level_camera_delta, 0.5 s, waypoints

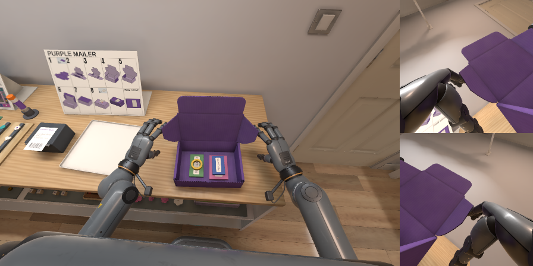R 216 521 342, -25 58 78, -17 -82 55, 96, tips 17 -13 122, 29 106 124, 6 107 124, -18 107 121. L -149 521 357, 32 57 76, -21 82 -53, 96, tips 17 13 122, 29 -105 124, 6 -107 125, -18 -107 121. Base. Camera 1479, 0 81 59, 100 0 0

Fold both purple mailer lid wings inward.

R494500495500498500500t500500500i500504498r500500500 L507501489500498501500t500501500i501495498m500500500r500500500 B500500500
